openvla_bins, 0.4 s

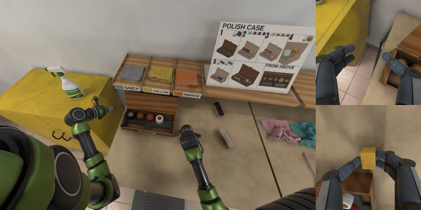R 170 211 834, 3 43 90, -17 89 -42, 26, tips 0 -22 145, 12 22 146, -12 22 147. L -337 25 803, -13 -9 99, 98 -16 12, 56, tips 0 37 145, 12 -36 147, -12 -36 147. Base. Camera 1631, 0 -60 -80

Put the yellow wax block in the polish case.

124 107 110 128 128 128 23 128 128 128 128 128 128 128 128 128 128 128 128 128 128 128 113 128 128 128 128 128 128 128 128 128 128 128 128
